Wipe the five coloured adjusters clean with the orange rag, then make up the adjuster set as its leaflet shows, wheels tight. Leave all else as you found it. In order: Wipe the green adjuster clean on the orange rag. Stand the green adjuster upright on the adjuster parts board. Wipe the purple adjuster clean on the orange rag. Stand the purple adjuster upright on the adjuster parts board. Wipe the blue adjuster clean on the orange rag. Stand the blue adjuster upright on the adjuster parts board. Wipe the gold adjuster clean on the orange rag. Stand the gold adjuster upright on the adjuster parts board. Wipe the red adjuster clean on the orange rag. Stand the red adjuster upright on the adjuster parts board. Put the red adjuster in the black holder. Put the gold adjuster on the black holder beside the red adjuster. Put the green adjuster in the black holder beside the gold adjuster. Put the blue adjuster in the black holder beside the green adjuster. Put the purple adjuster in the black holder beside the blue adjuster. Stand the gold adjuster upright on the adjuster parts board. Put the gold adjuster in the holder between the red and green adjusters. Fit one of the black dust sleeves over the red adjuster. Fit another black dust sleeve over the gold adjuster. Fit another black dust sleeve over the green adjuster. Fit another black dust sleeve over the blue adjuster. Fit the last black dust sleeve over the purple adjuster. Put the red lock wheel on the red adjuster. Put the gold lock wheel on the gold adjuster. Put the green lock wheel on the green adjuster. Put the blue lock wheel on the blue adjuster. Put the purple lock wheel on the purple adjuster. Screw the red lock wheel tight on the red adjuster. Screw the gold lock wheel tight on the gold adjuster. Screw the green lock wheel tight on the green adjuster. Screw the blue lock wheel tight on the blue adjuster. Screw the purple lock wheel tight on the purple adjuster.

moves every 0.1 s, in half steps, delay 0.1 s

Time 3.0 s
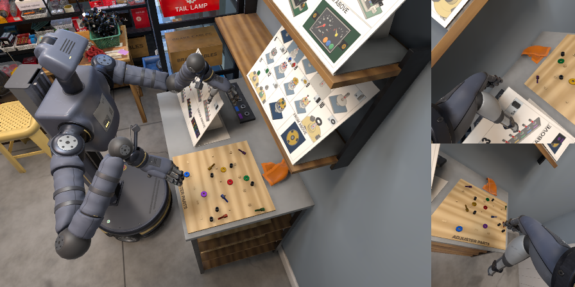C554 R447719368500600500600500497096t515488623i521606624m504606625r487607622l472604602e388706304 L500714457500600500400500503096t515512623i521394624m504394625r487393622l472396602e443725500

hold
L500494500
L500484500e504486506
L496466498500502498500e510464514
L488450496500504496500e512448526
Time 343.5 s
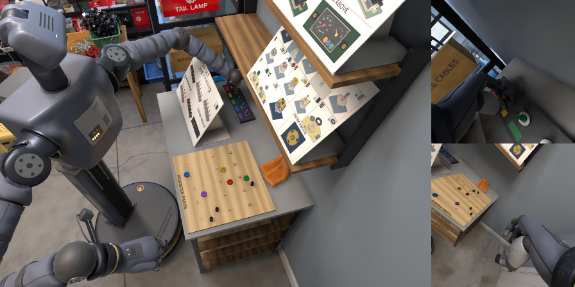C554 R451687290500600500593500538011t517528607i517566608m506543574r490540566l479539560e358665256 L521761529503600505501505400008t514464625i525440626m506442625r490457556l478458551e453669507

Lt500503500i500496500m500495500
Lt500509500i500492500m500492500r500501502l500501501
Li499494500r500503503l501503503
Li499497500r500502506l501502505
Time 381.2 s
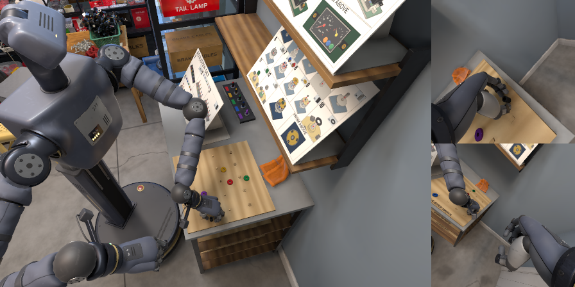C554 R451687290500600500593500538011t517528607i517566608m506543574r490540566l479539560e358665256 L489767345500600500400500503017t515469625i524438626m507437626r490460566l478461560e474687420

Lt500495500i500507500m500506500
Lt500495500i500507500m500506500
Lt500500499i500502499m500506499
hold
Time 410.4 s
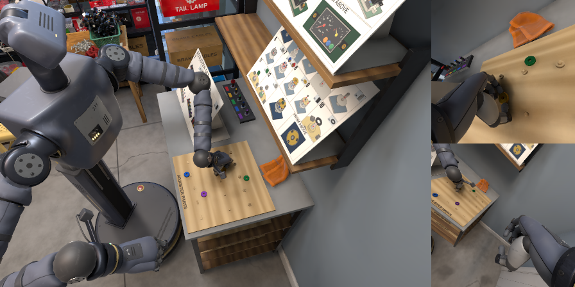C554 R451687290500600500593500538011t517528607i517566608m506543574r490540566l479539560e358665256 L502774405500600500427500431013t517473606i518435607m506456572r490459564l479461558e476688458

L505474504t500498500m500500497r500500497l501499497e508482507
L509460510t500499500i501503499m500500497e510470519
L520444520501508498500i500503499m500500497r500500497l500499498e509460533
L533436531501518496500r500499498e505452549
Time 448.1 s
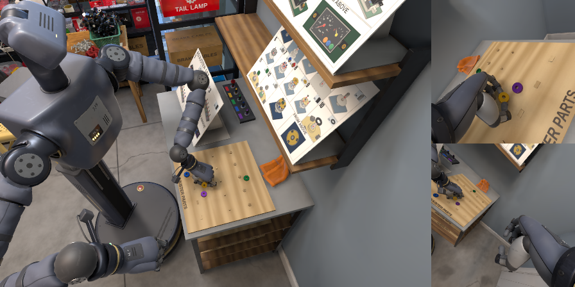C554 R451687290500600501592500538011t517528607i517566608m506543574r490540566l479539560e359665255 L481771384497599487403500522012t517472607i518436608m507455562r490457556l478458551e473689468

L499510504455500511500
L499512502469500508500
L499512502480500503500
L500508500489500502500
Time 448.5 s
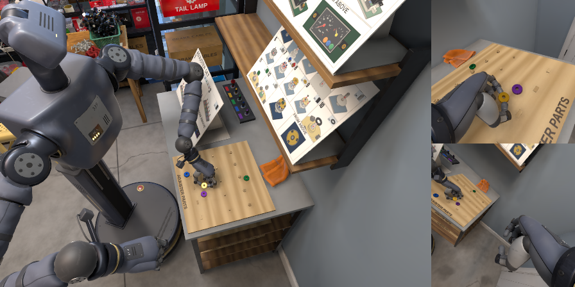C554 R451687290500600501592500538011t517528607i517566608m506543574r490540566l479539560e359665255 L481773383492592462403500522012t517472607i518436608m507455562r490457556l478458551e467691478

hold
L500502500
hold
hold
Lt500499499i500503499
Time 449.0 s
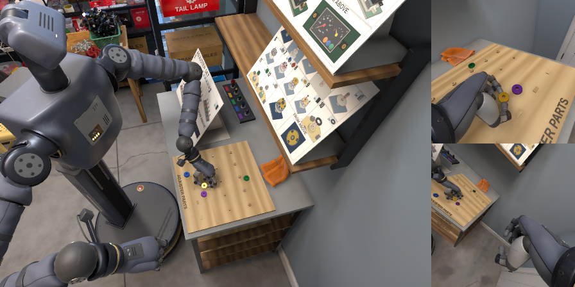C554 R451687290500600501592500539011t517528607i517566608m506543574r490540566l479539560e359665255 L480773383491591461403500522012t517472607i518436608m507455562r490457556l478458551e467691479

Lt501500500i500501500
Lt500502500i500499500
Lt499503500i500497500
Lt499504500i500496500
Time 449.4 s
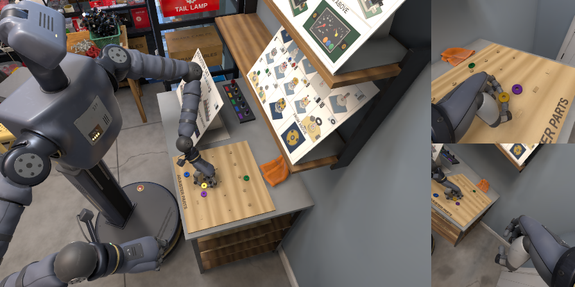C554 R451687290500600501592500539011t517528607i517566608m506543574r490540566l479539560e359665255 L480773383491591461403500522014t518474607i518435608m507455562r490457556l478458551e467691479

Lt499507500i499492500m500501503r500501502l500501501
Lt499507500i499492500m500501506r500503503l501502505
Lt499506500i499493499r500502506l500501504
Lt499504500i499495500m500500506r500501504l501502504
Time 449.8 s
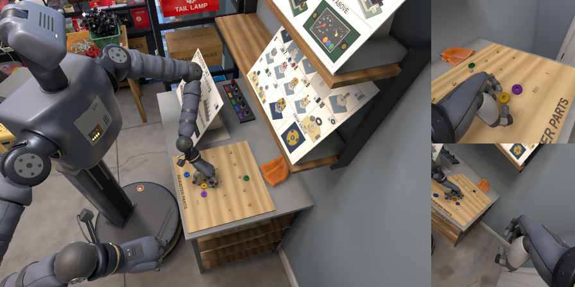C554 R451687290500600501592500538011t517528607i517566608m506543574r490540566l479539560e359665255 L480773383491591461403500522024t517481606i517427607m507456567r490460559l478460554e467691479

Lt499500500i499499500m499501507r500500507l501501505
Lt499499500i500503500m499501505r500500504
Lt500495499i501506499m500500499r500499500l500499500
Lm500500497r500500497l501500497
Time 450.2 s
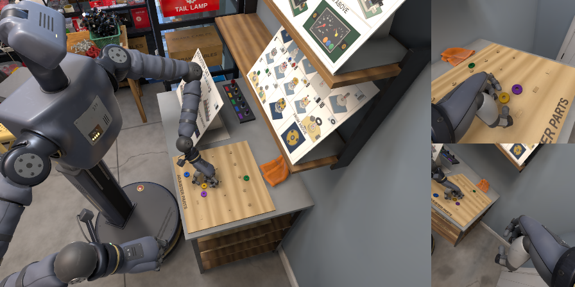C554 R451687290500600501592500538011t517528607i517566608m506543574r490540566l479539560e359665255 L480773383491592461403500522023t517480606i517428607m506457573r490460565l479461558e467691479

Li501504499m500500497r500500497l501500497
Lt500501501i499497501m500500503r500500502l500500502
L500498500505500498500r500500502l500500502
L501496498517500495500i499497501r500500502
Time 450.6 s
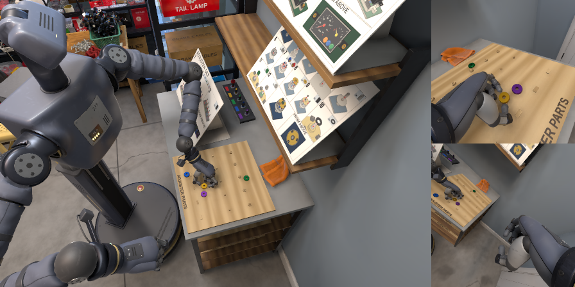C554 R451687290500600500592500539011t517528607i517566608m506543574r490540566l479539560e359665255 L480773383491592462403500522020t517478606i517428607m506457573r490460564l479461558e467691478

L499492497531500492500r500500502l500500502e529486455
L498486495544500491500
L497484497547500489500
L496488499540500491500
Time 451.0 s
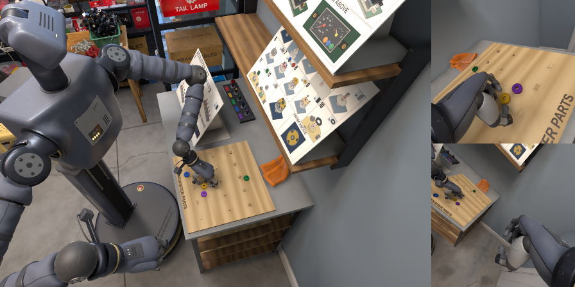C554 R451687290500600500592500538011t517528607i517566608m506543574r490540566l479539560e359665255 L480771384498599488403500522022t517479606i517428607m506456574r490460566l479461560e473689467

L498494499527502495500
hold
L500498500503500499500
hold
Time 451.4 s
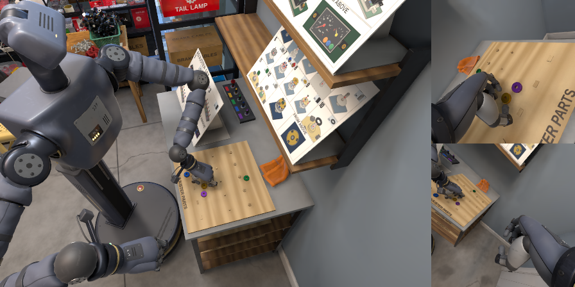C554 R451687290500600501592500539011t517528607i517566608m506543574r490540566l479539560e359665255 L480770384500600500403500523022t517479606i517428607m506456574r490460566l479461560e475689462

hold
hold
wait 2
L501508498t500499500
L501516496
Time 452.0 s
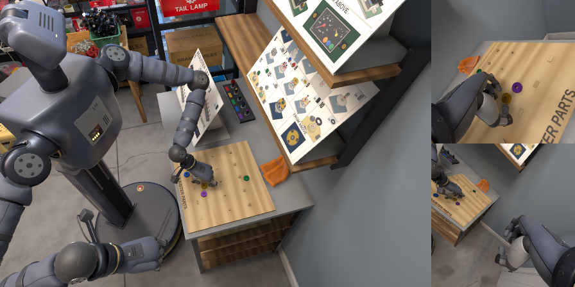C554 R451687290500600501592500539011t517528607i517566608m506543574r490540566l479539560e359665255 L480771384500600500403500523022t517479606i517428607m506456574r490460566l479461560e474689461

L501516496e502504490
L501512498
hold
L500502500
